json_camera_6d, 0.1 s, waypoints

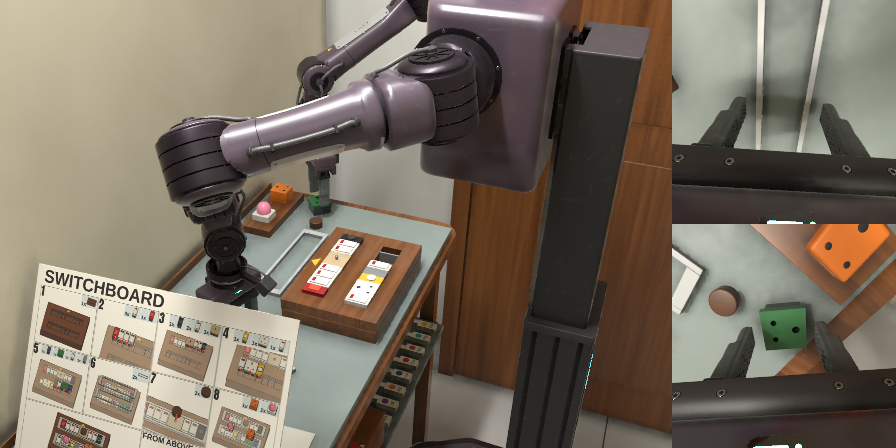R -39 -70 1746, 1 85 53, -35 -49 80, 60. L -180 195 1342, 2 85 53, -65 41 -63, 74. Base. Camera 935, -1 -85 -53
{"right": {"position": [-0.039, -0.070, 1.746], "rotation": [-0.937, 0.195, -0.290, -0.349, -0.492, 0.798], "gripper": 0.060}, "left": {"position": [-0.180, 0.195, 1.342], "rotation": [0.756, 0.339, -0.560, -0.655, 0.412, -0.634], "gripper": 0.074}, "base": [0.000, 0.000, 0.000]}

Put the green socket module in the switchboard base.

{"right": {"position": [-0.039, -0.066, 1.749], "rotation": [-0.934, 0.199, -0.297, -0.358, -0.491, 0.795], "gripper": 0.060}, "left": {"position": [-0.180, 0.195, 1.342], "rotation": [0.748, 0.347, -0.566, -0.664, 0.407, -0.628], "gripper": 0.074}, "base": [0.000, 0.000, 0.000]}
